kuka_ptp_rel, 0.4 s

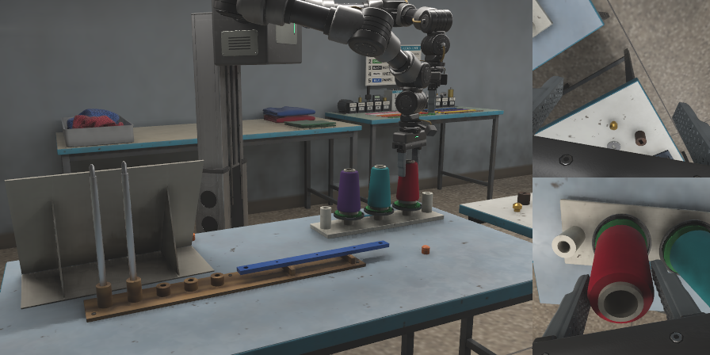R joints 76 -4 -117 63 -60 -1 9, 526 -26 155, 0 0 -100, -49 -87 0, 58. L joints 90 30 -103 84 -78 2 144, 573 263 323, 0 0 -100, 0 100 0, 110. Torso joints 938. Camera 649 -1589 485, -34 91 -22, 94 35 -2

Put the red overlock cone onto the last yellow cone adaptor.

R: PTP_REL {A1 -0.47, A2 -0.28, A3 -0.25, A4 -0.86, A5 0.33, A6 0.07, A7 -0.42}
R: GRIP(51.4)
